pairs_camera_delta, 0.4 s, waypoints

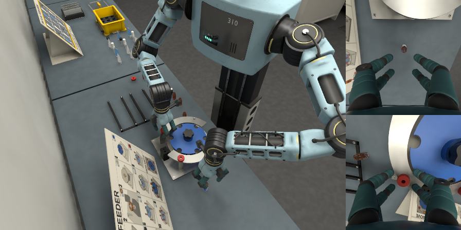R -40 63 1017, 2 65 76, 65 57 -51, 37, tips 19 -26 131, 19 27 131, -19 27 131, -19 -26 131. L 129 224 845, 2 65 76, 89 -36 29, 40, tips 19 28 131, 19 -29 131, -19 -28 131, -19 28 131. Base. Camera 1753, -2 -65 -76

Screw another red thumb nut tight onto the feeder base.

R: position x=+0 y=-3 z=-4 rotation rx=-0.2 ry=-10.0 rz=-11.7 grip=-1 thumb thumb_x=+0 thumb_y=+0 thumb_z=+0 index index_x=+0 index_y=-1 index_z=+0 middle middle_x=+0 middle_y=+0 middle_z=+0 ring ring_x=+0 ring_y=+0 ring_z=+0 | L: position x=+0 y=+0 z=+0 grip=-1 thumb thumb_x=+0 thumb_y=+0 thumb_z=+0 middle middle_x=+0 middle_y=+0 middle_z=+0 ring ring_x=+0 ring_y=+0 ring_z=+0
